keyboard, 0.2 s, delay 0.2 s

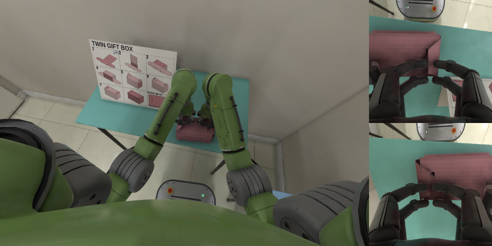R 118 621 321, 5 100 -1, -99 5 13, 7, tips 18 -12 130, 18 11 131, -18 11 131, -18 -11 130. L -14 619 338, -5 100 1, -99 -5 13, 8, tips 18 12 131, 18 -12 131, -18 -11 130, -18 11 130. Base. Camera 1520, 0 89 46, 100 0 0

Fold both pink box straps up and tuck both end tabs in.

R> f1 s1 z3 L> d1 f2 s1 x8
